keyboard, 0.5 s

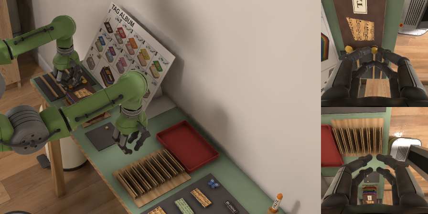R -12 1079 935, 0 100 0, -81 0 -59, 8, tips 19 -12 146, 18 12 146, -18 12 147, -18 -12 147. L -263 1158 1299, -1 100 0, -80 -1 -59, 12, tips 19 13 146, 18 -15 146, -18 -4 146, -18 6 146. Base. Camera 1239, 5 70 72, 100 -8 0

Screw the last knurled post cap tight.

L> d18 w1 e60 x12
